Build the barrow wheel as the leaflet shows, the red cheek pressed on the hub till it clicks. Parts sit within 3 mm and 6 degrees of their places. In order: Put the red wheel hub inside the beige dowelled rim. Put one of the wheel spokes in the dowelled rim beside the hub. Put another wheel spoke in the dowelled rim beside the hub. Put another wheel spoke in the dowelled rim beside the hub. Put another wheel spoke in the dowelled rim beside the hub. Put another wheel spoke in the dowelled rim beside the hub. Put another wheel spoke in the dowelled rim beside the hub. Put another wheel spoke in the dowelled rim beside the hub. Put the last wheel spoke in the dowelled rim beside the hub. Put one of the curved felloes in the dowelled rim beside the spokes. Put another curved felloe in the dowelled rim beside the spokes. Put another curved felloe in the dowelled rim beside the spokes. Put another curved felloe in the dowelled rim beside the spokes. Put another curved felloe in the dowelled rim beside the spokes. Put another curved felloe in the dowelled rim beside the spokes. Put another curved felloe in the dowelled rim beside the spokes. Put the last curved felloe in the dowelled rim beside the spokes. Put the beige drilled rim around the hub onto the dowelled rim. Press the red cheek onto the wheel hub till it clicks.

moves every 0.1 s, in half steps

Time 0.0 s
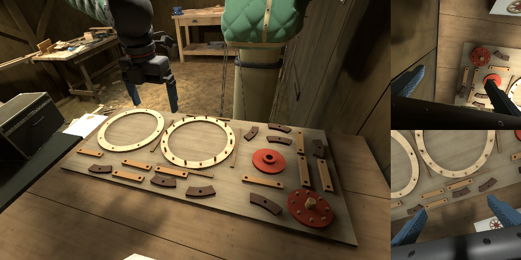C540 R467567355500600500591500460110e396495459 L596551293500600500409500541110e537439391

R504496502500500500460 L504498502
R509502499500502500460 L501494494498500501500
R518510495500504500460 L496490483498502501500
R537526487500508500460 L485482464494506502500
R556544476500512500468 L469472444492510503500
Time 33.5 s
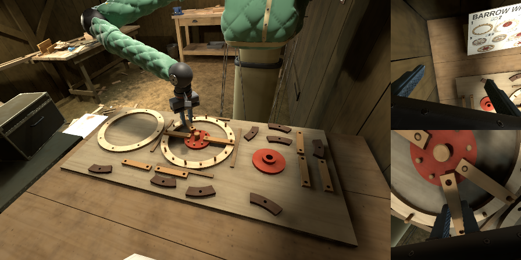C540 R481623407500600500411500454021e390531485 L568529259494598481421507561110e539439389

R503508501
R503508501
R503506501
R503506501
R502508503
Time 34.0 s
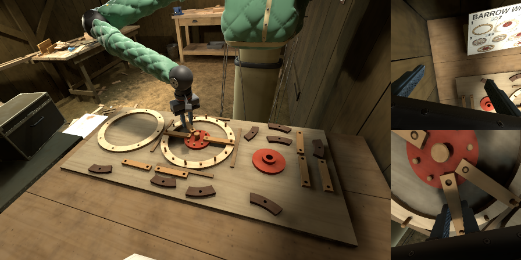C540 R481626407500600500411500454021e390532485 L568529259494598481421507561110e539439389

R502506503
R503504501
hold
hold
R503498501500500500515
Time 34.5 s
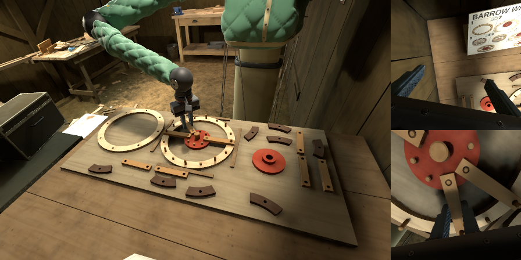C540 R481627407500600500411500454021e390533485 L568529259494598481421507561110e539439389

R503498501500500500510
hold
hold
R502496503
R502484503
R500470500500500500505
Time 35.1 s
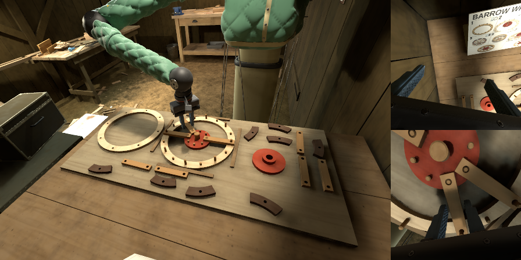C540 R481626407500600500411500454031e390532485 L568529259494598481421507561110e539439389

R487454485500494500500
R470448467500486500500
R448462444501474502500e495466486
R431484426501466502500e498470479
R420494414500462500500e504478473
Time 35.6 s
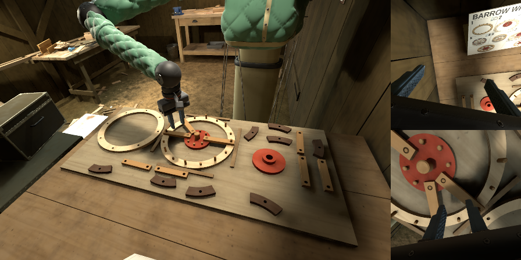C540 R470617395500600500421500439036e388524484 L568529259494598481421507561110e539439389

R415496410500460500500e505484472
R412496409500458500500e510488464
R410496409498458501500e512492461
R416496412498460501500e514494457
R424498419498462501500
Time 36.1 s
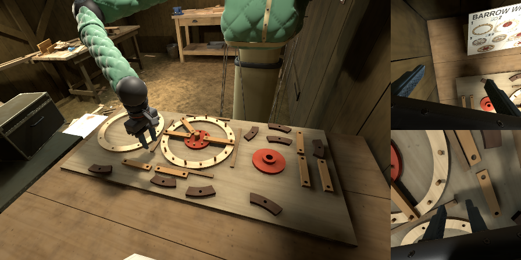C540 R446617370500600500449501414036e390520477 L567529259494598481421507561110e539439389

R436510434498468501500
R457522454498478501500
R476524475498488501500
R493520490
R500510500499498503500
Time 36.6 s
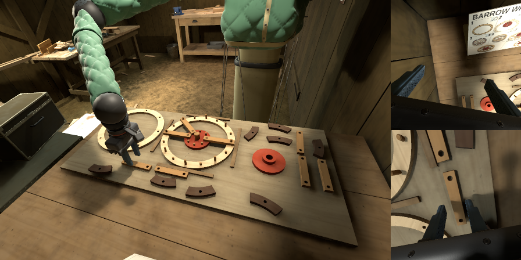C540 R434623359501600500466500406036e393522471 L567529259494598481421507561110e539438389

hold
R503496501500500500500
hold
hold
R503508501
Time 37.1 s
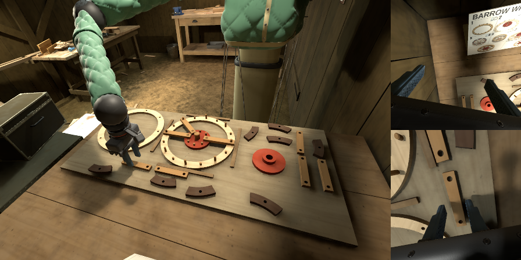C540 R434623359500600500466500406036e393522470 L568529259494598481421507561110e539439389

R504520502
R502528503
R501526502
R503516501
R506506501500500500464
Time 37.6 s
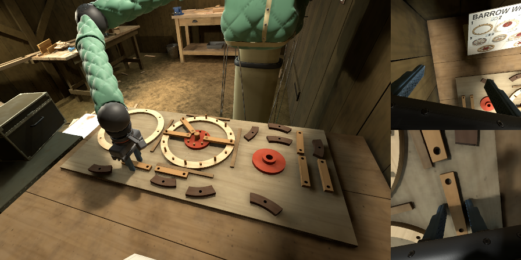C540 R434630359500600500466500406036e394525470 L567529259494598481421507561110e539438389

hold
hold
hold
R501494502
R501484502
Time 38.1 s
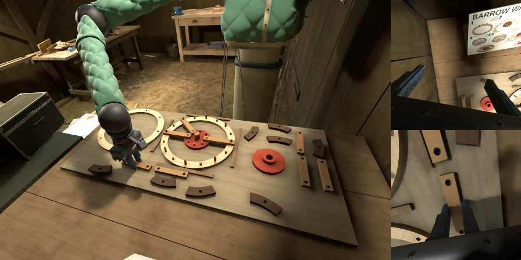C540 R434630359500600500466500406021e394526470 L568529259494598481421507561110e539438389

R504470502
R513448505500494500500
R523436513500486500500e497472495
R541446521500476500500e498478494
R559464530501464502500
